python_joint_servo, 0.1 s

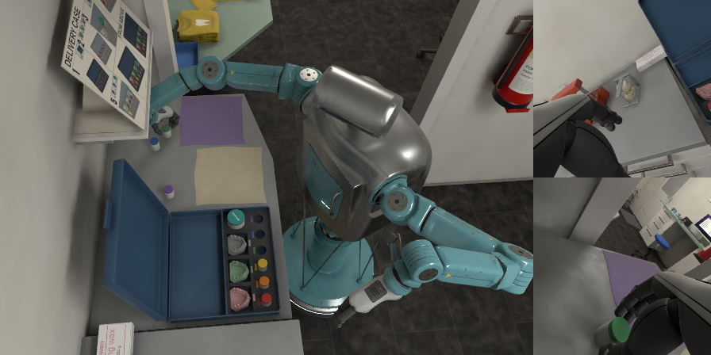R joints 98 45 -120 46 -81 104 -21, 466 -524 39, 0 0 -100, -95 -31 0, 39, tips 15 20 125, 21 74 125, 4 74 126. L joints 66 114 -23 126 108 -78 25, 329 416 339, 0 0 -100, -100 0 0, 96, tips 15 12 123, 21 -106 124, 4 -106 125. Torso joints 298. Base. Camera 724 604 1454, -29 -46 -84, -88 48 4
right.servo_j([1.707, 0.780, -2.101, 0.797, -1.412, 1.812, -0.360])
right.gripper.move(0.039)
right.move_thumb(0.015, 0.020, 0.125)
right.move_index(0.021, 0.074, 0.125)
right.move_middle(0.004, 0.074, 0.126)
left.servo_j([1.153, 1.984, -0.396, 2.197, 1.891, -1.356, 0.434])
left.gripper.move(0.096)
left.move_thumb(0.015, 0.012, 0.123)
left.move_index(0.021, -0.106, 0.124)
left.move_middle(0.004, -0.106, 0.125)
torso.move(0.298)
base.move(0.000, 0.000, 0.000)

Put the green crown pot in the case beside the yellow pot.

right.gripper.move(0.029)
right.move_thumb(0.015, 0.023, 0.125)
right.move_index(0.021, 0.069, 0.125)
right.move_middle(0.004, 0.073, 0.125)
